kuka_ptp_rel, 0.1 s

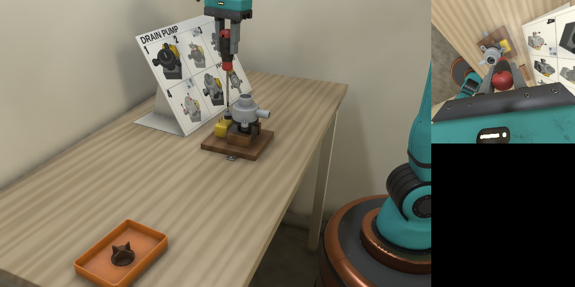R joints -6 -4 93 0 90 129, 613 57 261, 0 0 -100, 83 -55 0, 32. Camera 508 1040 526, 12 -87 -48, -99 -13 0

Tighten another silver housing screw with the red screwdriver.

PTP_REL {A1 0.00, A2 -0.11, A3 0.12, A4 0.04, A5 -0.06, A6 -11.56}
GRIP(21.8)
